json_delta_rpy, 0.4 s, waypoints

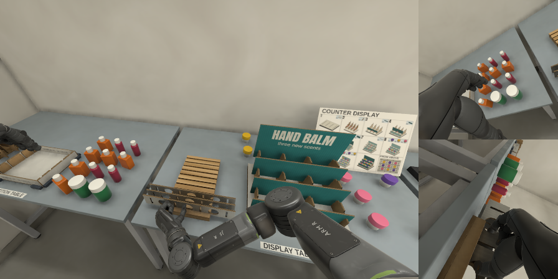R 414 110 899, 93 -23 -30, 24 97 0, 36, tips 15 12 124, 15 80 125, 6 44 70, -10 40 62, -21 39 56. L 358 430 1215, 0 0 -100, -100 0 0, 96, tips 15 12 123, 21 -106 124, 4 -106 125, -13 -107 122, -28 -104 102. Base. Head -3 39. Camera 77 -2 1489, 78 -5 -62, -6 -100 0

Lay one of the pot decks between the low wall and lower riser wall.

{"right": {"position": {"x": 0.2, "y": 0.1, "z": 35.3}, "rotation": {"roll": 0.0, "pitch": -0.1, "yaw": -0.1}, "grip": 0.22, "thumb": {"thumb_x": 0.7, "thumb_y": 14.0, "thumb_z": -1.1}, "index": {"index_x": 1.0, "index_y": -13.6, "index_z": -1.2}, "middle": {"middle_x": 0.1, "middle_y": 0.0, "middle_z": -4.4}, "ring": {"ring_x": 0.1, "ring_y": 0.4, "ring_z": -4.3}, "little": {"little_x": 0.1, "little_y": 0.0, "little_z": -2.3}}, "left": {"position": {"x": 0.1, "y": -0.1, "z": 0.0}}, "base": {"forward": 0.0, "left": 0.1, "turn_left": 0.0}}
